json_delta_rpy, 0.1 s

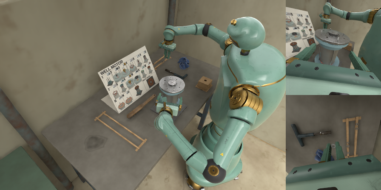R 499 -404 125, 1 -1 -100, 93 -37 1, 15. L 407 119 200, -3 -99 -14, -100 4 0, 108. Base. Camera 374 871 952, 18 -69 -70, -97 -24 -1

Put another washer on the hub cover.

{"right": {"position": {"x": -8.9, "y": 13.5, "z": 13.2}, "rotation": {"roll": 0.0, "pitch": -0.1, "yaw": 1.0}, "grip": 0.11}}
